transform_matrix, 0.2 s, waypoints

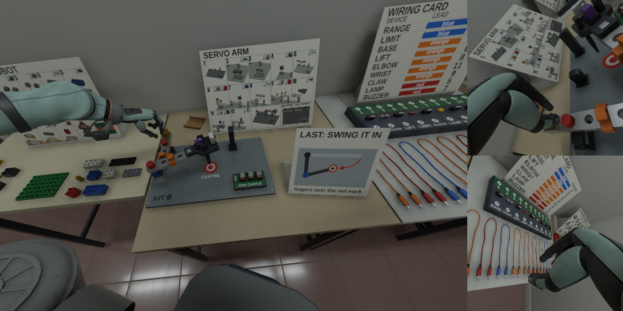R 482 -369 1087, -5 -29 -96, 95 -32 5, 12, tips 13 22 105, 13 57 106, 6 36 62. L 475 389 923, 10 -6 -99, -82 56 -12, 2, tips 13 -28 104, 13 -48 105, 5 -37 63. Base. Head 17 39. Camera 199 26 1260, 57 23 -79, 29 -96 -7
right matrix: 0.319 0.947 -0.046 0.482 0.902 -0.318 -0.290 -0.369 -0.289 0.052 -0.956 1.087; gripper: 0.012; thumb: 0.013 0.022 0.105; index: 0.013 0.057 0.106; middle: 0.006 0.036 0.062
left matrix: -0.566 -0.818 0.101 0.475 -0.824 0.563 -0.058 0.389 -0.010 -0.116 -0.993 0.923; gripper: 0.002; thumb: 0.013 -0.028 0.104; index: 0.013 -0.048 0.105; middle: 0.005 -0.037 0.063
base: 0.000 0.000 0.000
head: 0.299 0.675

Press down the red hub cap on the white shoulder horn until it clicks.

right matrix: 0.319 0.947 -0.046 0.481 0.903 -0.318 -0.290 -0.369 -0.289 0.051 -0.956 1.087; index: 0.013 0.057 0.105
left matrix: -0.566 -0.818 0.101 0.475 -0.824 0.563 -0.058 0.389 -0.009 -0.116 -0.993 0.923; gripper: 0.000; thumb: 0.013 -0.032 0.103; index: 0.014 -0.044 0.104; middle: 0.005 -0.036 0.063
head: 0.298 0.675
